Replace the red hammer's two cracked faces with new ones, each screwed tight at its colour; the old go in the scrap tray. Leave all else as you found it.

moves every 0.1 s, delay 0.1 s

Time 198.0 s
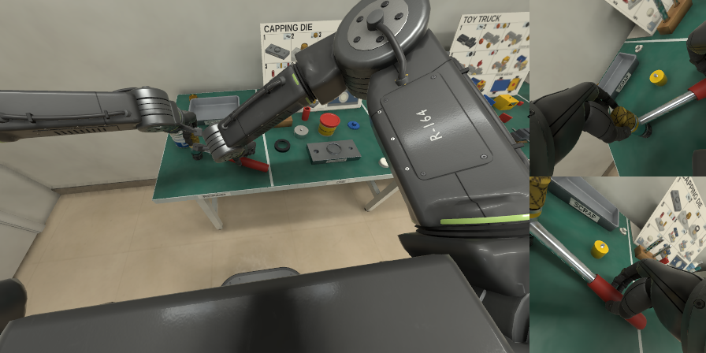C556 R483612342500600500527500596019t513522604i520553605m506554605r491536547l482535543e539525316 L447596350486599506492505400018t512482604i512440605m505463553r491464547l482465543e394530279

Lt500501500i501498500r500501500
Lt500502500i500498500
Lt500502500i500498500
Lt500504500i500496500m500501503r500500502l500501502
Li500496500m500500505r500501505l500501503
Lt501502500m500500505r500501504l501502505
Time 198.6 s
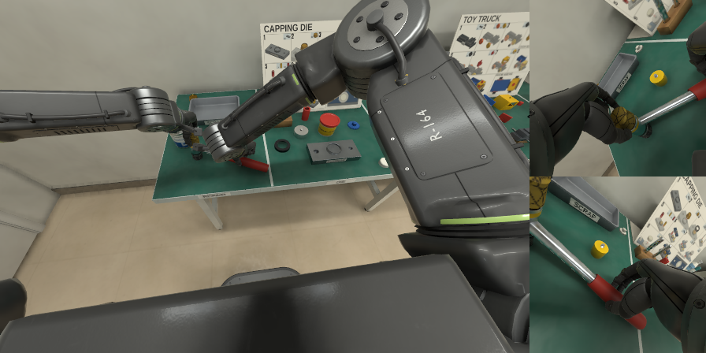C556 R483612342500600500527500596019t513522604i520553605m506554605r491536547l482535543e539525316 L447596350486599506492505400025t512487605i513435605m505463555r492465548l482465544e394530279

Lt501501500m500500505l500501502
L501500499500502500500m500500504r500500502l501502503
L501500499499510501500m500500503
L501500499497519501500m500500502r500500502l500500503
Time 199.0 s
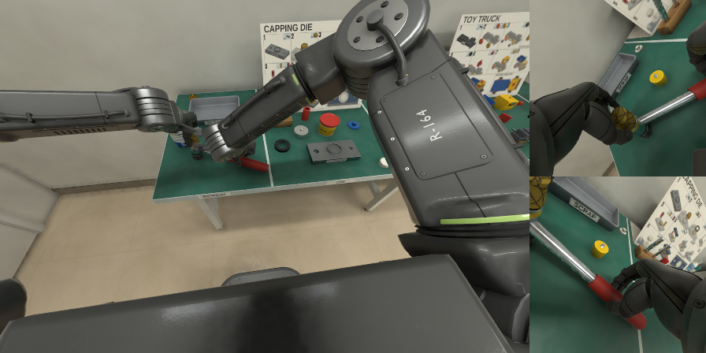C556 R483612342500600500527500596019t513522604i520553605m506554605r491536547l482535543e539525316 L447596350486599506491505401027t513488605i513434605m505463561r492466552l482467548e393530279

L500500500496529502500r500500502l500500501
L501500500494538502500l500500501e494496491
L500499500493548503500r500500502
L500499500492556503500
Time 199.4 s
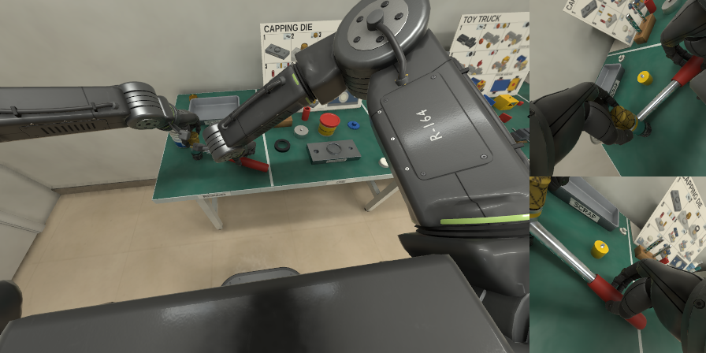C556 R483612342500600500527500596019t513522604i520553605m506554605r491536547l482535543e539525316 L447596349485599505460499408027t513488605i513434605m505463562r492466554l482468549e391530277

L501498501492561502500
L502498501492563502500
L502498500491564501500
L503498500492563501500e520523527
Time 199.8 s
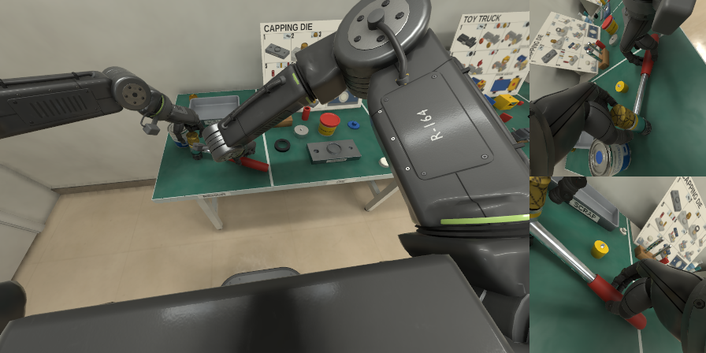C556 R483612342500600500527500596019t513522604i520553605m506554605r491536547l482535543e539524316 L446596350484599505414488451027t513488605i513434605m505463562r492466556l482468550e391533277

L503498499492557501500
L503499499494546500500
L503499499496529500500
L501499499498515500500
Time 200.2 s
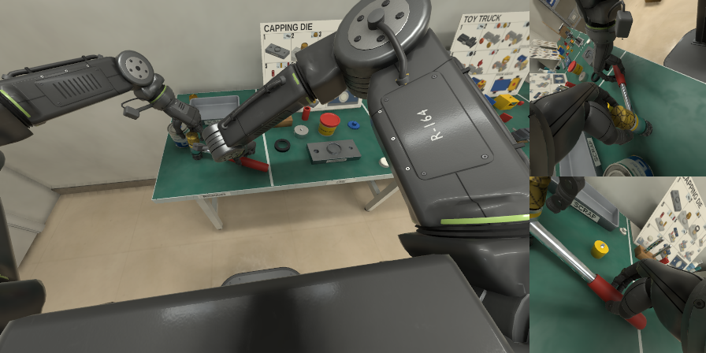C556 R483612342500600500527500596019t513522604i520553605m506554605r491536547l482535543e539524316 L446596349486599506401485508027t513488605i513434605m505463562r492466556l482468550e397539285

hold
Lt500495500i500505500
Rt503517495
Lt500495500i500505500
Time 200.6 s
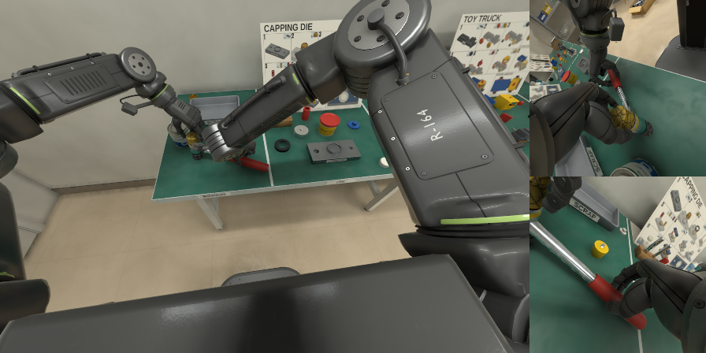C556 R483612342500600500527500596019t513522604i520553605m506554605r491536547l482535543e539524316 L447596349487599506402486517024t513486605i513436605m505463562r492466556l482468550e399540287

Lt500496500i500505500
Lt500496500i500501500
Lt500500499i500502500
L501500499t500495499i501507499r500500499
Lt500490498i501512497m500500497r500500498l500499498
Lt501487497i502515496r500500497l501500498
Lt501487497l501500498
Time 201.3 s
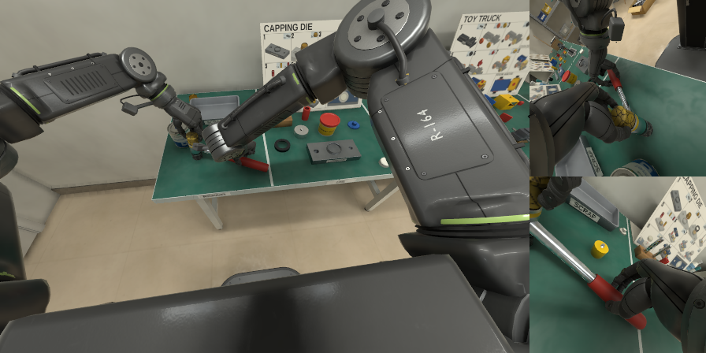C556 R483612342500600500527500596019t513522604i520553605m506554605r491536547l482535543e539524316 L447596349486599506402486516018t513482604i513439605m505463561r492466555l482467549e399540287

L501499500501496500500t501486497m500500497r500500498l501500498
L501499500502486500500r500500498
L500499499504473499500m500500497r500500498l500500498e486493486
L500499499506460498500
